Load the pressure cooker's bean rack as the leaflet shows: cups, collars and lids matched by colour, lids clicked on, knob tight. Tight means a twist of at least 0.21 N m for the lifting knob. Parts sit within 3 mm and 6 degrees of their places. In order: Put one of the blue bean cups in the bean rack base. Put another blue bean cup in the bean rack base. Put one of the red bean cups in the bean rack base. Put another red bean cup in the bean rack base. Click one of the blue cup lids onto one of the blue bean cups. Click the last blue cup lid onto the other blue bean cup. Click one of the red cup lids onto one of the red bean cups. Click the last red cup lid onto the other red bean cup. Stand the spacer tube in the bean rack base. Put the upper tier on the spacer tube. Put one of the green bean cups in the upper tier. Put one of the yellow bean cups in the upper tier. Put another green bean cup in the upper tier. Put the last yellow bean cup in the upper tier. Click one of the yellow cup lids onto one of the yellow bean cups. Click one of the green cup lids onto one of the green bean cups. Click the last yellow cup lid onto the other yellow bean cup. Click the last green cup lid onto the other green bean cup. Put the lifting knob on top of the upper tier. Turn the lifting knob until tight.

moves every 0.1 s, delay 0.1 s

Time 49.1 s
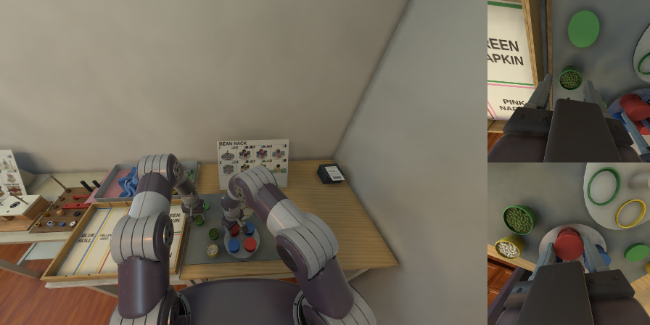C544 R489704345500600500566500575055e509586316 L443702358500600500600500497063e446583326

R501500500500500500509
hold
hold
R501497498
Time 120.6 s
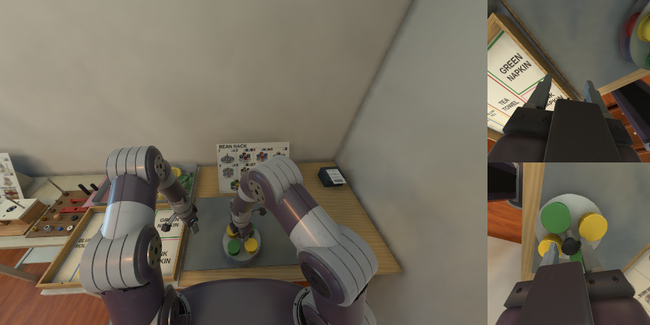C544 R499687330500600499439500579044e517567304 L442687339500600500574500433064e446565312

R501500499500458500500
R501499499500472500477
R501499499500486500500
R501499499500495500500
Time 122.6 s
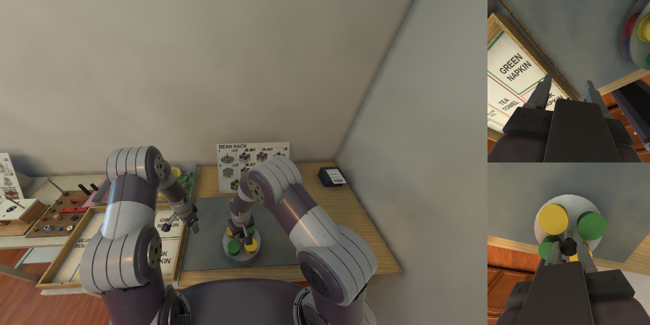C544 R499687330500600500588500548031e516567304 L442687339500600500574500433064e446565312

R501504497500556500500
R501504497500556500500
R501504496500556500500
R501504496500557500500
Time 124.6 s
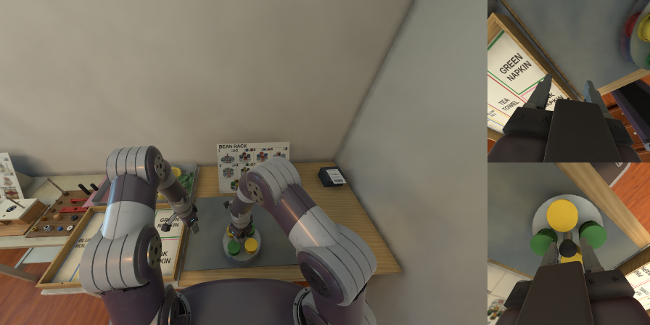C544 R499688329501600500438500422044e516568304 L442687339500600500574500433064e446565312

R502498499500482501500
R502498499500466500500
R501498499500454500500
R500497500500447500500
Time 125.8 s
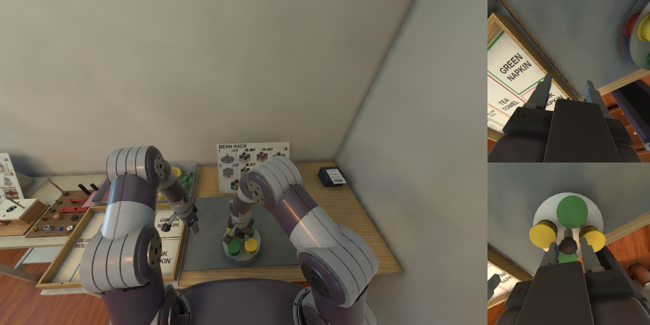C544 R499687330500600500597500474044e516567304 L442687339500600500574500433064e446565312

R501500500500444500500
R501499499500444500500
R501499499500444500500
R501499499500445500500
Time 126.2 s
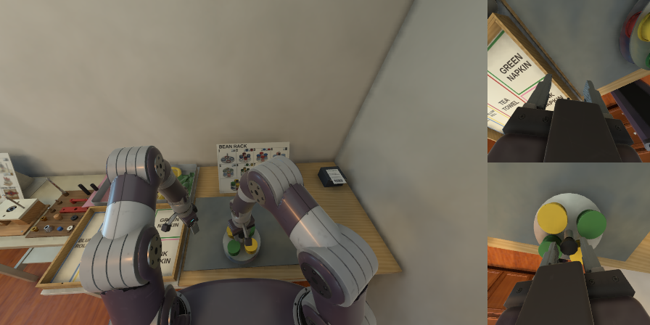C544 R499687330500600500584500554044e517567304 L442687339500600500574500433064e446565312

R501499499500445500500
R500499498500444500500
R500499498500444500500
R500499499500444500500
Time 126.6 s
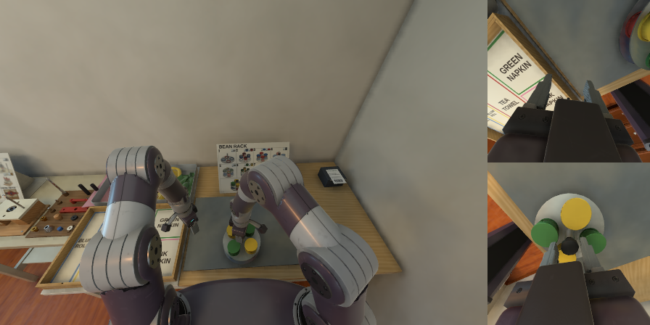C544 R499687330500600500517500599044e517567304 L442687339500600500574500433064e446565312

R501499499500444500500
R501500499501444500500
R501500499501444500500
R501500499500446500500
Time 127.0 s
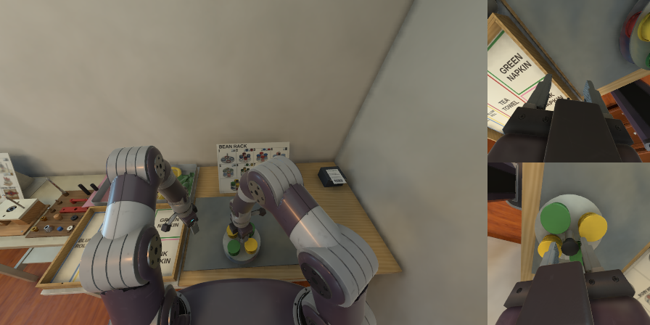C544 R499687329500600500439500579044e517567304 L442687339500600500574500433064e446565312

R500499499500458500500
R500499499500472500477
R501499499500486500500
hold
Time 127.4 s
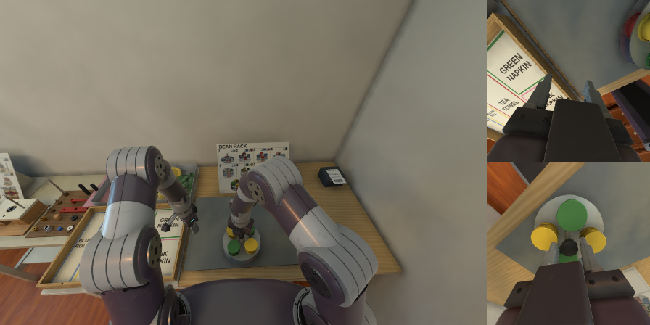C544 R499687329500600500408500538042e516567304 L442687339500600500574500433064e446565312

hold
R501499499500503500500
R501500499500517500500
R501501499500534500500
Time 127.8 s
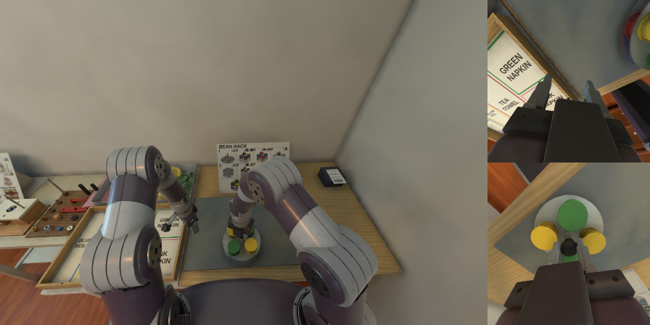C544 R499687329500600500408500538031e517567304 L442687339500600500574500433064e446565312

R501502499500547500500
R502503499500553500500
R502503499500556500500
R502503498500556500500
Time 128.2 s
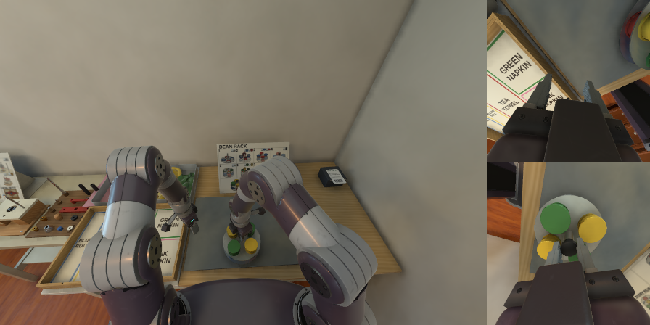C544 R498687330500600500454500589031e517568304 L442687339500600500574500433064e446565312

R502504498500556500500
R503504497500556500500
R503504497500557500500
R503504497500557500500
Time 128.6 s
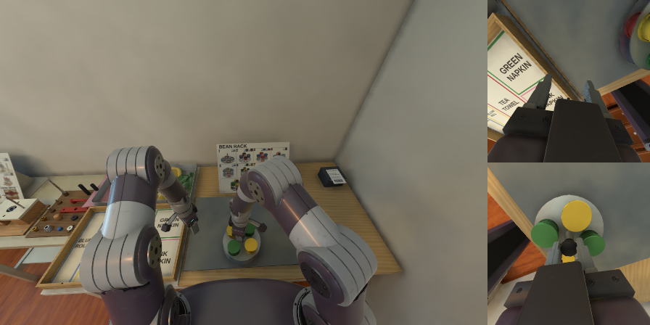C544 R498687330499600500533500594031e517568304 L442687339500600500574500433064e446565312

R503504496500557499500
R502504496499556500500
R502504496499556500500
R502504495499556500500
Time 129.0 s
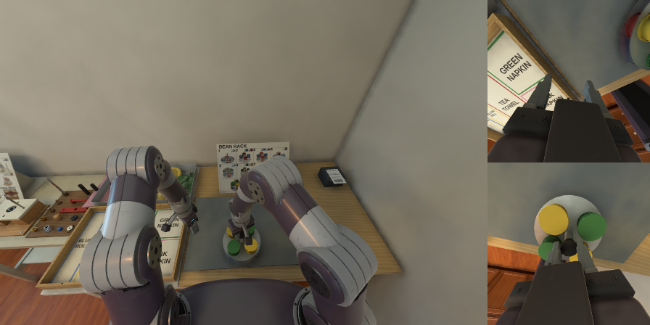C544 R498687330500600501588500548031e516568304 L442687339500600500574500433064e446565311

R502504495499557500500
R501504495499557500500
R501504495499556500500
R500503495500556501500
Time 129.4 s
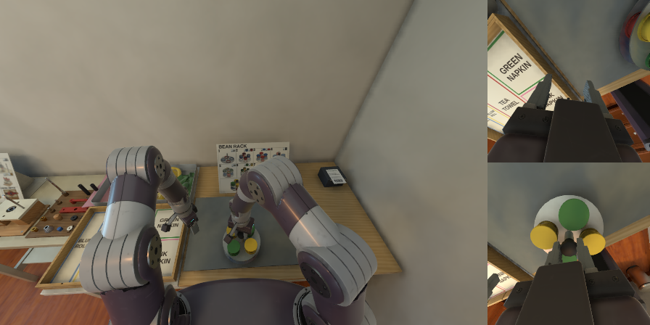C544 R499687330501600501591500458031e516568304 L442687339500600500574500433064e446565311

R500503495500556501500
R499503495500556501500
R499503495500557501500
R499503495500557501500
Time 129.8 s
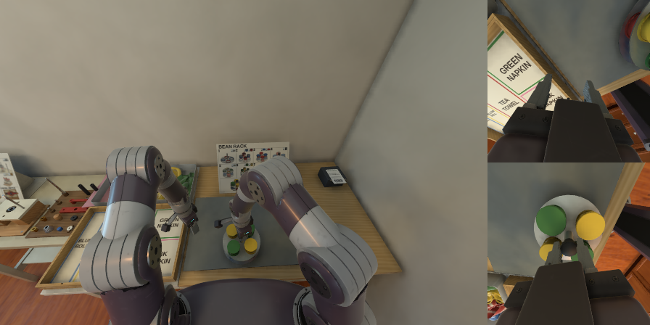C544 R499687330501600500541500409031e516568304 L442687339500600500574500433064e446565311

R499503496500556501500
R499503497500554501500
R498503497500543500500
R498503498500529500500
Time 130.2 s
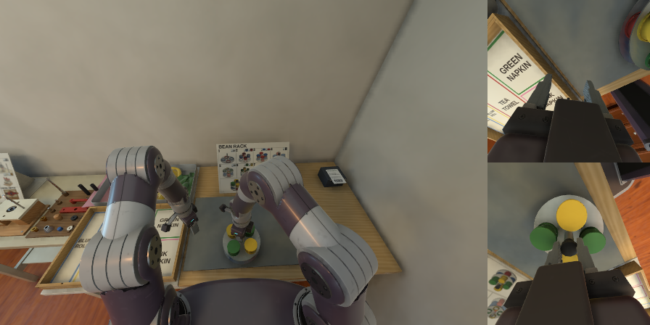C544 R499687330500600500454500411031e516568304 L442687339500600500574500433064e446565312

R498503498500514500500
R499503498500505500500
hold
hold
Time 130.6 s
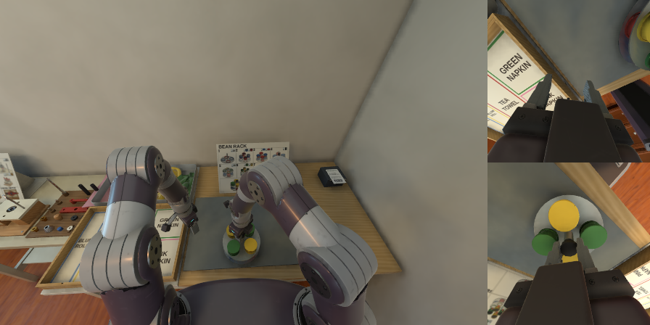C544 R499687330500600500438500422031e516568304 L442687339500600500574500433064e446565312

R499503498500499500514
R499503498500499500513
R499501499
hold
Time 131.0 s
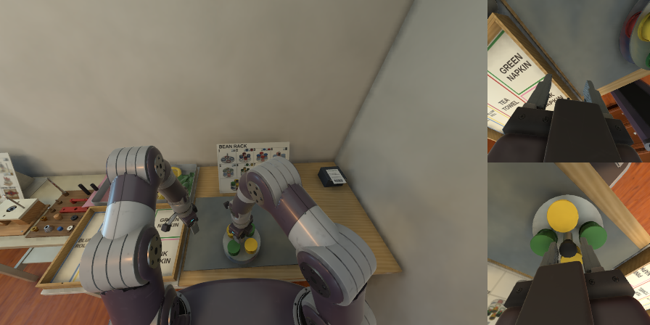C544 R499688329501600500438500421044e516568304 L442687339500600500574500433064e446565312

R501498499500491501500
R501498499500475501500
R501497500500460500500
R501497500500450500500
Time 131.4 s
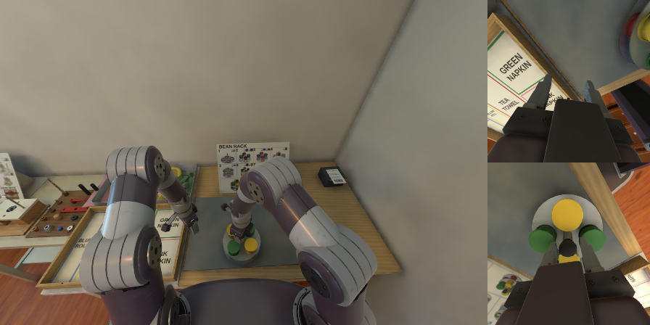C544 R499688329500600500459500409044e516568304 L442687339500600500574500433064e446565312

R500497499500445500500
R500499499500444500500
R500499499500444500500
R501499499500444500500
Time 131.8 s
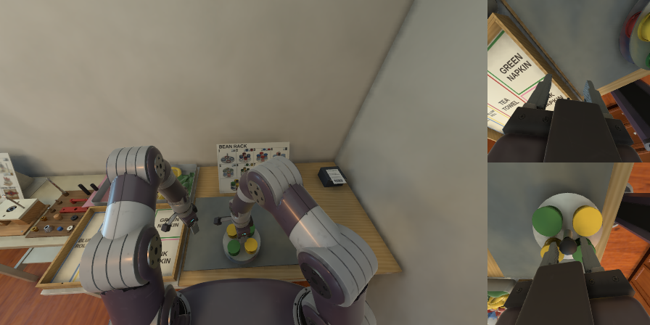C544 R499687330500600500537500407044e516568304 L442687339500600500574500433064e446565312

R501500499500444500500
R501500499500445500500
R501500499500444500500
R501499499500444500500
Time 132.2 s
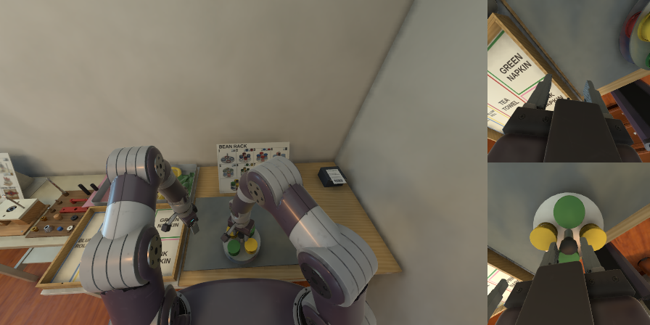C544 R499687330500600500593500464044e516568304 L442687339500600500574500433064e446565312

R501499499500444500500
R501500499500444500500
R501500498500444500500
R501500499500444500500
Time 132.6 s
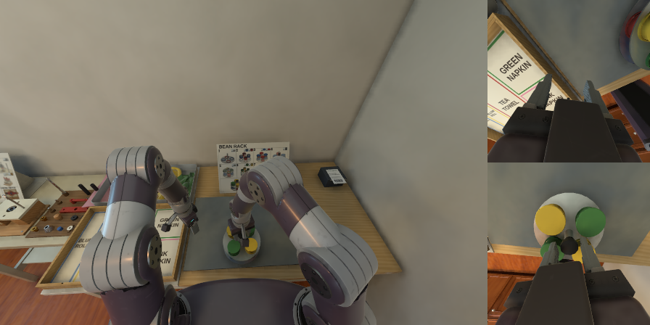C544 R499688330500600500589500545044e516568304 L442687339500600500574500433064e446565312

R501499499500444500500
R501499499500445500500
R501499499500445500500
R501500499500444500500
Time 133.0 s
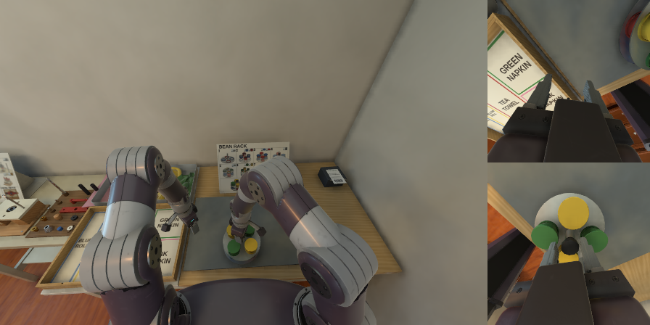C544 R499688329500600500537500593044e517568304 L442687339500600500574500433064e446565312

R501499499500444500500
R500499499500444500500
R500499500501444500500
R501500500501444500500
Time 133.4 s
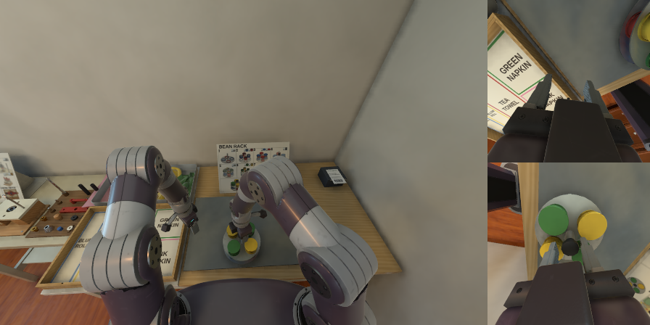C544 R499687329500600499457500590044e516568304 L442687339500600500574500433064e446565312

R501500499500451500500
R501499499500465500500
R501499499500480500477
R501499499500491500500
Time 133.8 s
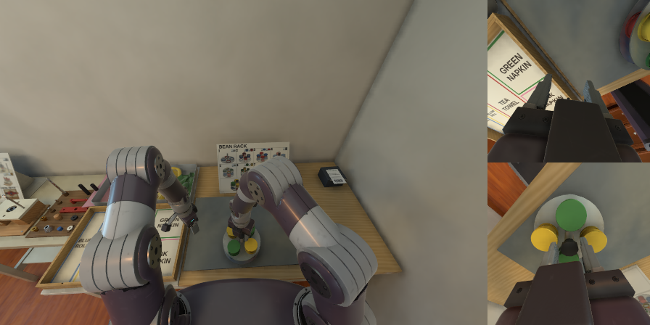C544 R499688329500600500408500538039e516568304 L442687339500600500574500433064e446565312

hold
hold
R501500498500510500500
R501501498500526500500
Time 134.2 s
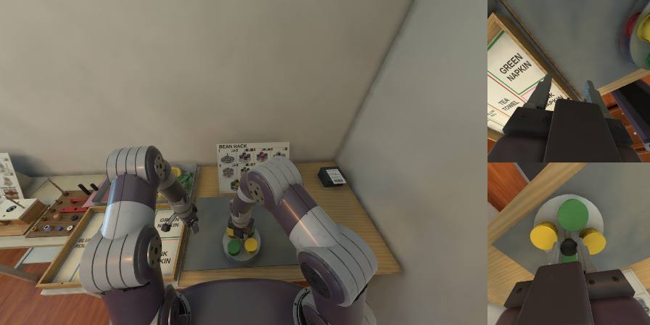C544 R499688330500600500406500535031e517568304 L442687339500600500574500433064e446565312

R501502498500541500500
R501503498500551500500
R501504498500555500500
R502504498500557500500
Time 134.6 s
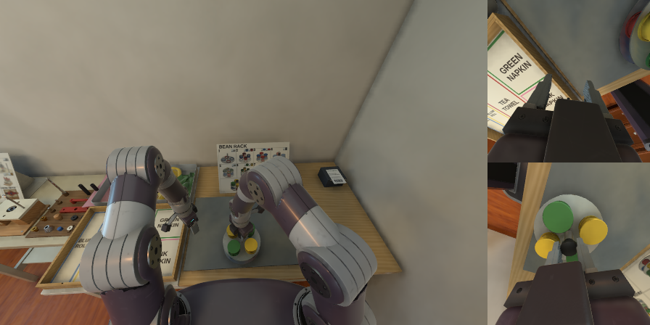C544 R498688330500600500445500583031e516568304 L442687339500600500574500433064e446565312

R502504498500557500500
R502504498500556500500
R502504498500557500500
R502504497500557500500
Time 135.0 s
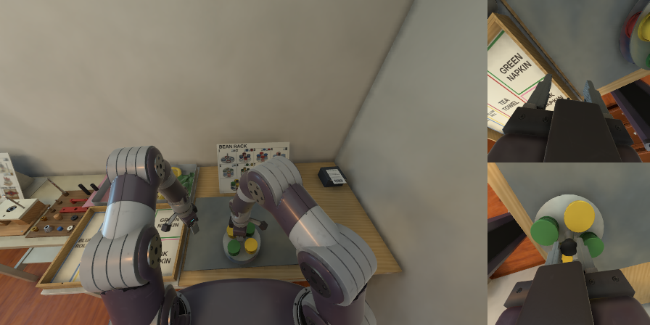C544 R499688330500600500523500597031e517568304 L442687339500600500574500433064e446565312

R502504497500557500500
R502504497500557500500
R501504497500557500500
R501504497500557500500
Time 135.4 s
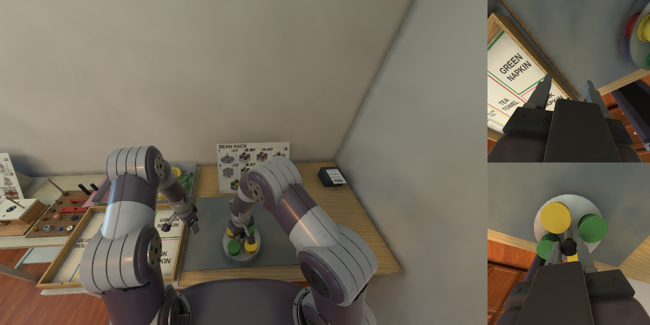C544 R499688330500600500582500557031e516568304 L442687339500600500574500433064e446565312

R501504496500556500500
R500504496500556500500
R500504496499557500500
R500504496499557501500
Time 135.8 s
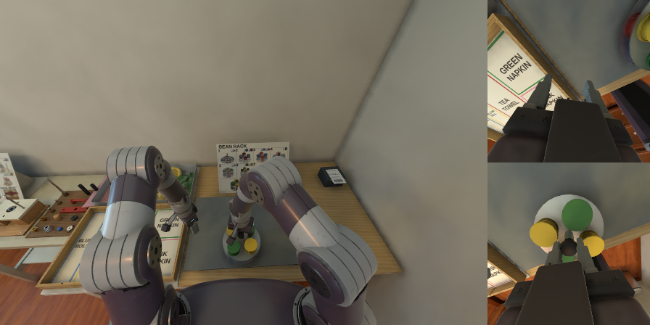C544 R499688330500600501595500469031e516568304 L442687339500600500574500433064e446565312

R500504496500557501500
R500504496500557501500
R499504496500556501500
R499504497500556500500
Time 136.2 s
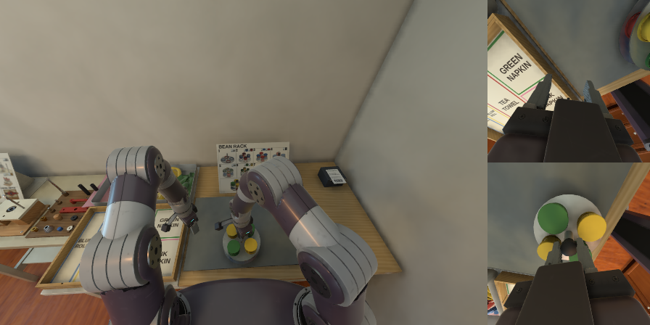C544 R499688330500600500550500413031e516568304 L442687339500600500574500433064e446565312

R499504497500557500500
R499504497500557501500
R499504497500549501500
R499503497500536500500
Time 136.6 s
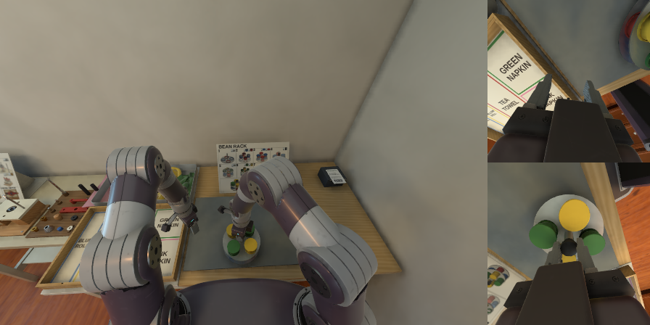C544 R499688330500600500462500408031e516568304 L442687339500600500574500433064e446565312

R499503498500522500500
R499503498500510500500
hold
hold
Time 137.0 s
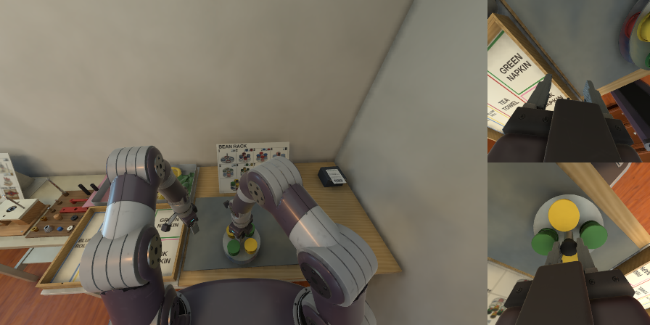C544 R499688330500600500438500421031e516568304 L442687339500600500574500433064e446565312

R499503498500500500514
R500503498500500500513
hold
hold
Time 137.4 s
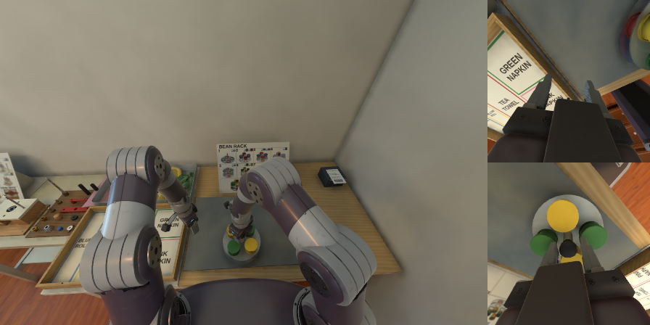C544 R499689329500600500438500421044e516568304 L442687339500600500574500433064e446565312

R501499499500497500500
R501499499500482500500
R500498499500465500500
R500497499500452500500
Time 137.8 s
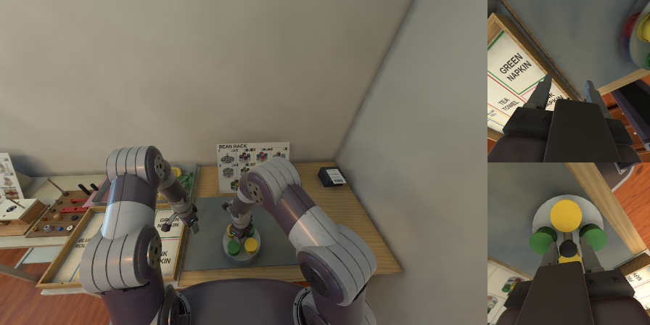C544 R499689329501600500447500415044e516568304 L442687339500600500574500433064e446565312

R501497499500445500500
R501498499500442500500
R501499500500442500500
R500500499499442500500
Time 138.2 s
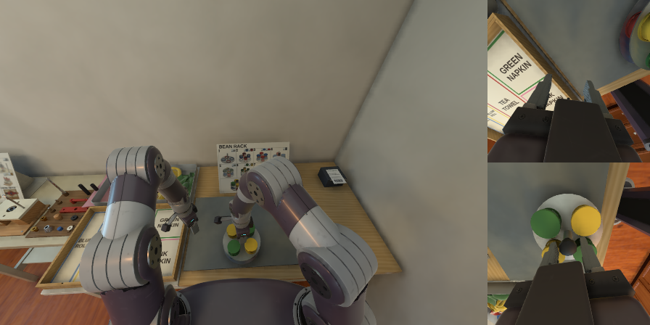C544 R499688329501600500531500405044e516568304 L442687339500600500574500433064e446565312

R500500499499442500500
R500499499500442500500
R501499499500442501500
R501499499500441500500
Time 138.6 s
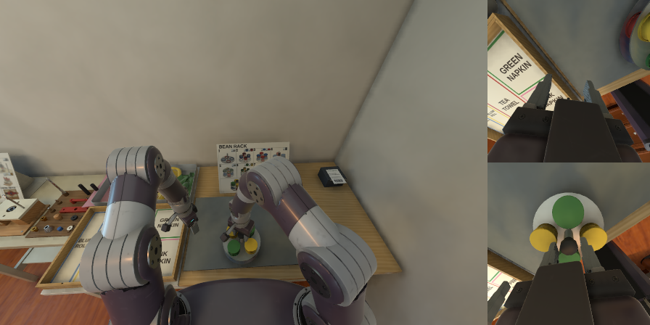C544 R499688330500600500592500462044e516568304 L442687339500600500574500433064e446565312

R501499499500442500500
R501499499500442500500
R501500499500442500500
R500500499500442500500
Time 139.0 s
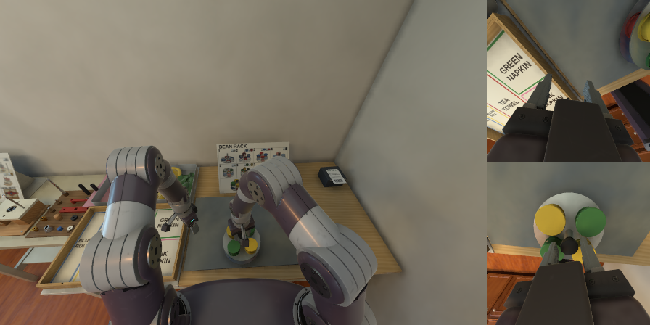C544 R499688330500600500589500545044e516568304 L442687339500600500574500433064e446565312

R500499499500442500500
R501499499500442500500
R502499499500442500500
R502499499500442500500
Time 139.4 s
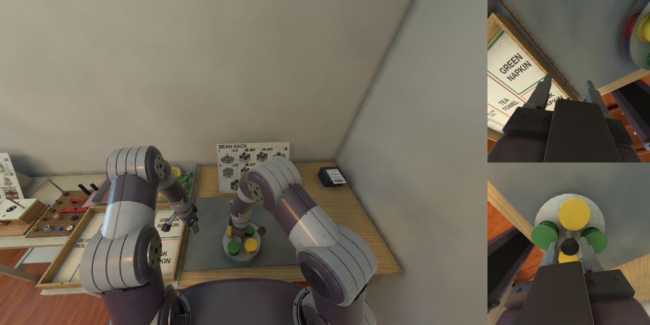C544 R499688330500600500524500597044e516568304 L442687339500600500574500433064e446565312

R501499500500442500500
R500499500501442500500
R501499499501442500500
R501499499500442500500
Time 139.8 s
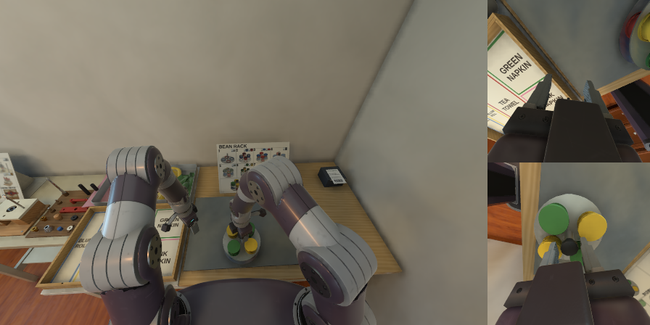C544 R499688330500600500442500582044e516568304 L442687339500600500574500433064e446565312

R501500499500442500500
R501500499500442500500
R501499499500444500500
R500499499500456500500
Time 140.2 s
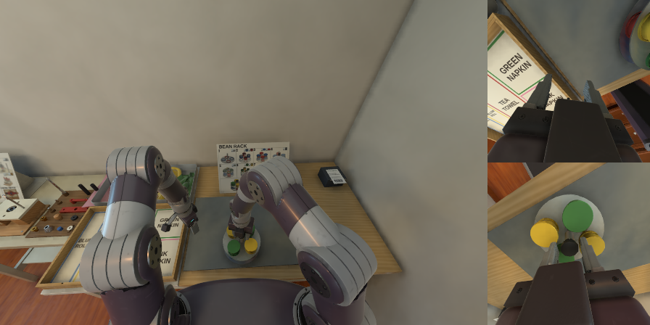C544 R499688329500600500401500510044e516568304 L442687339500600500574500433064e446565312

R500499499500471500477
R501499499500485500500
hold
hold
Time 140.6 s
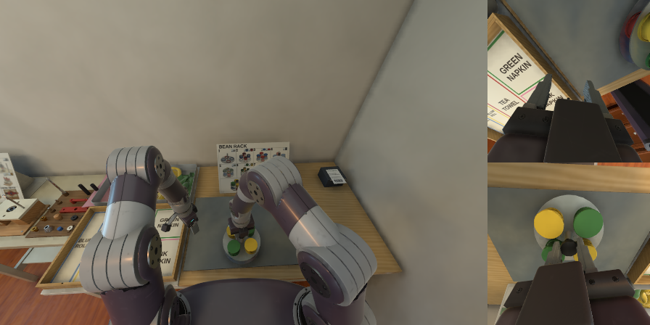C544 R499688329501600500404501472031e516568304 L442687339500600500574500433064e446565312

R500500499500503501500
R500500499500518501500
R500502499501535500500
R501502499501548500500
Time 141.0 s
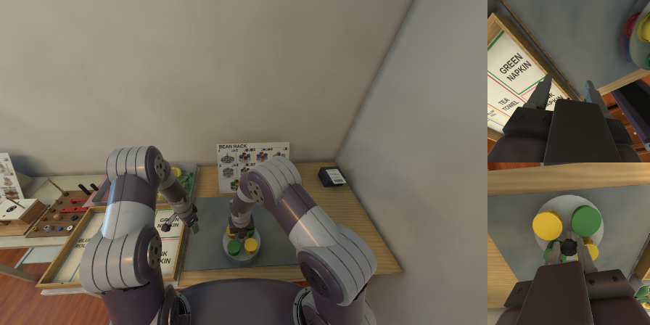C544 R499688330500600500401500490031e516568304 L442687339500600500574500433064e446565312

R501503499500554501500
R501503499500558501500
R501503499500558500500
R501504499500558500500
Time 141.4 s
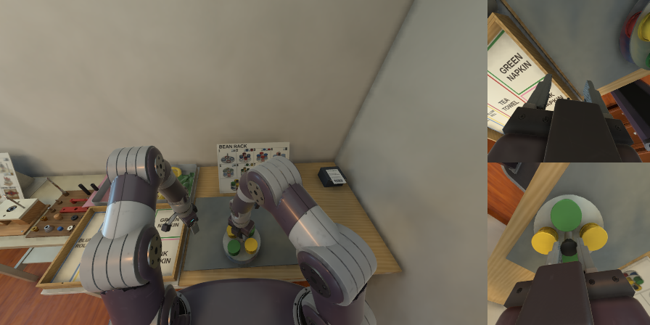C544 R499688330500600500417500555031e516568305 L442687339500600500574500433064e446565312

R502504499500558500500
R502504498500558500500
R502504498500558500500
R502504498500558500500
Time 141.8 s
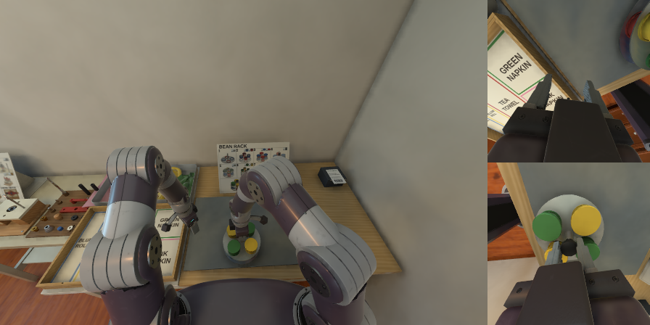C544 R498688330500600500487500599031e516568305 L442687339500600500574500433064e446565312

R502504498500558500500
R502504497500558500500
R503504496500558500500
R502504496500558500500
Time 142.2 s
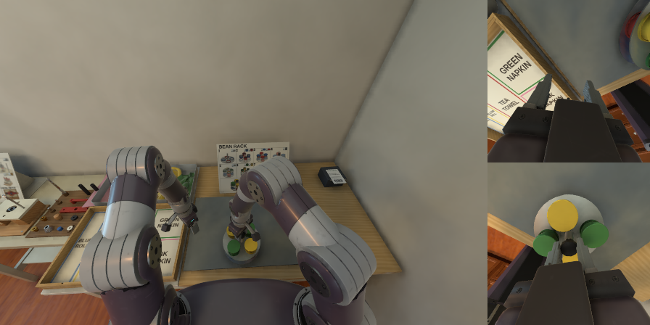C544 R498688330500600500566500576031e516568305 L442687339500600500574500433064e446565312

R502504496499558500500
R502504496499558500500
R501504496499558500500
R501504496499558500500
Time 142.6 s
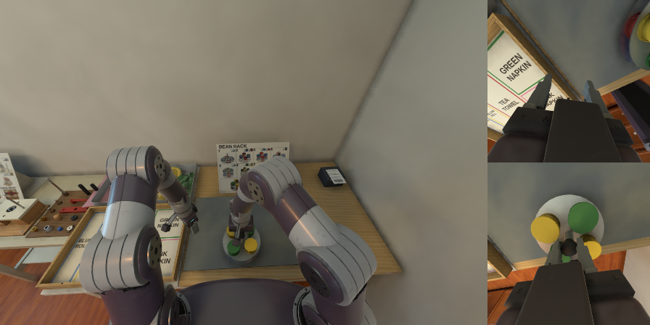C544 R499688330500600501599500490031e516568304 L442687339500600500574500433064e446565312

R500504496499558500500
R500504496500558500500
R500504496500558501500
R499504496500558501500
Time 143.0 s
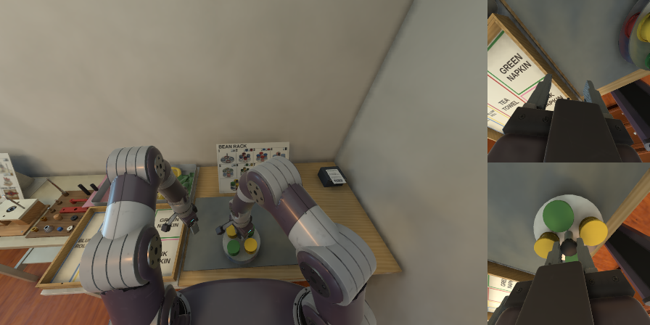C544 R499688330501600500558500419031e516568304 L442687339500600500574500433064e446565312

R499504497500556501500
R499504497500544500500
R500504498500530500500
R500504498500517500500
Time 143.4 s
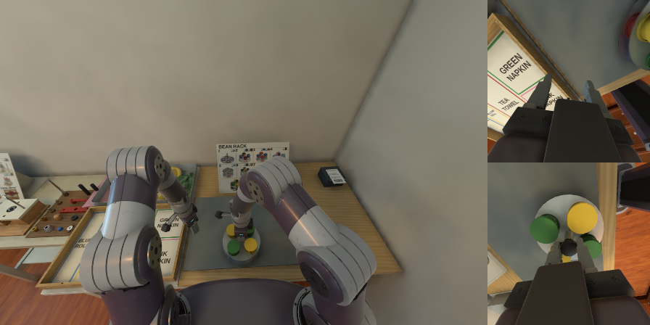C544 R499688330501600500497500400031e516568304 L442687339500600500574500433064e446565312

hold
hold
hold
R500504498500502501515
R500504498500502501513
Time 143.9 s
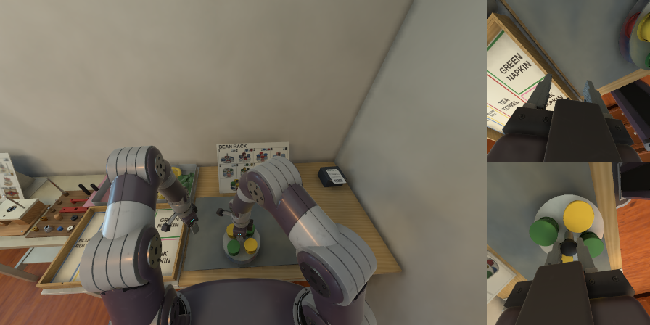C544 R499688330501600500484501401031e516568305 L442687339500600500574500433064e446565312

hold
hold
R502493499500501500500
R506483498
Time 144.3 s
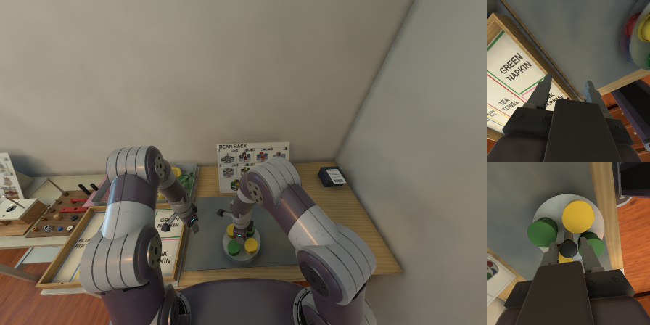C544 R499689329500600500483500401044e516569305 L442687339500600500574500433064e446565311

R515473497500493500516
R525467496500479500500
R534465494500470500500
R539466491499466499500
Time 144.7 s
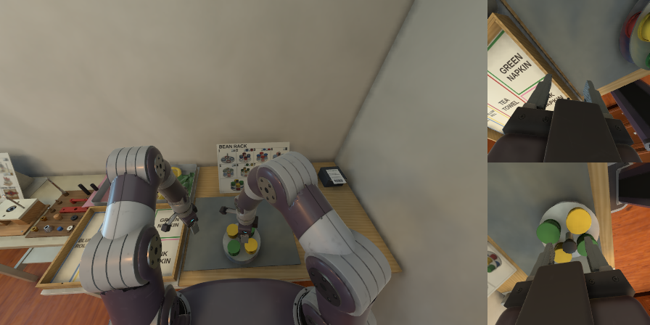C544 R505679329500600501496501400060e523561300 L442687339500600500574500433064e446565312

R542470490499466499500
R545474491500466499500
R542481493500470499500
R535489493499476499500
